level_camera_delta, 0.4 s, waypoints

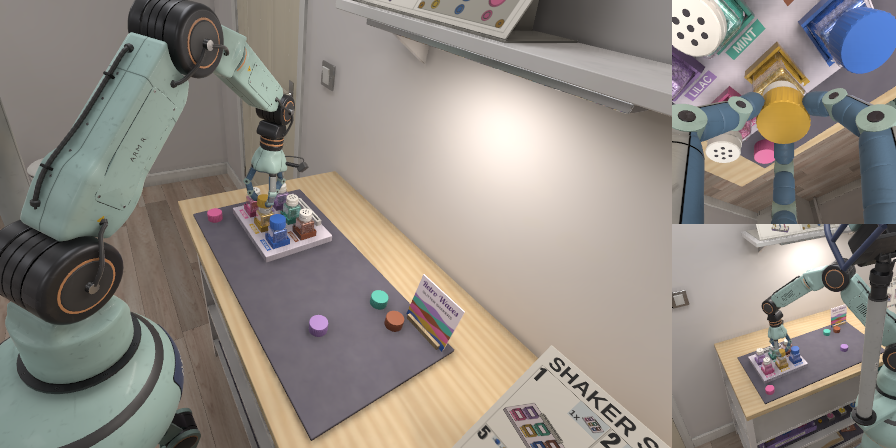R -139 559 839, -9 99 -12, -60 -15 -79, 36, tips 0 -26 146, 22 12 146, -23 14 146. Base. Camera 685, 6 60 80, 99 -10 0

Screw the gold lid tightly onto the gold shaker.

R497505498513500490486t500516493i482489491m519489491 B500500500
